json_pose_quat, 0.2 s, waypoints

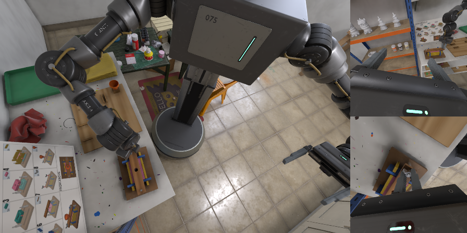R 486 -214 96, 0 0 -100, -99 11 0, 14. L 464 329 452, 65 -71 -28, -75 -53 -39, 110. Camera 625 -62 862, -45 -1 -89, -30 94 14
{"right": {"position": [0.486, -0.214, 0.096], "rotation": [0.001, -0.666, 0.746, -0.001], "gripper": 0.014}, "left": {"position": [0.464, 0.329, 0.452], "rotation": [0.122, 0.649, -0.469, 0.586], "gripper": 0.110}}

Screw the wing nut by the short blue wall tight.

{"right": {"position": [0.485, -0.213, 0.097], "rotation": [0.002, -0.445, 0.896, 0.001], "gripper": 0.006}, "left": {"position": [0.463, 0.329, 0.452]}}
